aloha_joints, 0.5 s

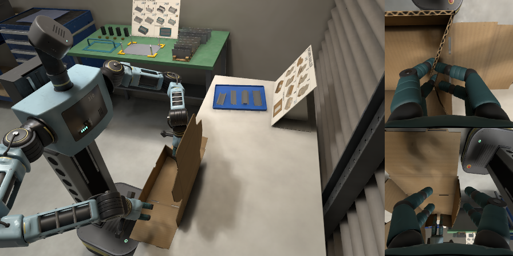R joints 81 68 -94 114 -74 64 31, 410 -179 866, -6 47 -88, -99 -13 -1, 57, tips 18 -37 131, 19 36 131, -19 37 131, -19 -37 131. L joints 58 42 -67 109 -112 97 157, 432 141 834, 0 -1 -100, -10 100 -1, 0, tips 18 -17 116, 19 -30 134, -19 -26 134, -19 -11 113. Torso joints 647. Base. Camera 816 -522 1687, -33 66 -67, 92 40 -6
[1.006, 0.726, -1.176, 1.907, -1.957, 1.688, 2.739, 0.00, 0.018, -0.017, 0.116, 0.019, -0.030, 0.134, -0.019, -0.026, 0.134, -0.019, -0.011, 0.113, 1.418, 1.188, -1.635, 1.988, -1.287, 1.113, 0.545, 0.51, 0.018, -0.037, 0.131, 0.019, 0.036, 0.131, -0.019, 0.037, 0.131, -0.019, -0.037, 0.131, 0.647, 0.000, 0.000, 0.000]

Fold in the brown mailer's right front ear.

[1.010, 0.709, -1.194, 1.881, -1.969, 1.703, 2.734, 0.00, 0.019, -0.026, 0.106, 0.019, -0.007, 0.130, -0.019, -0.006, 0.129, -0.019, -0.021, 0.104, 1.411, 0.901, -1.643, 1.700, -1.278, 1.097, 0.542, 0.51, 0.018, -0.037, 0.131, 0.019, 0.037, 0.131, -0.019, 0.037, 0.131, -0.019, -0.037, 0.131, 0.645, 0.000, 0.000, 0.000]
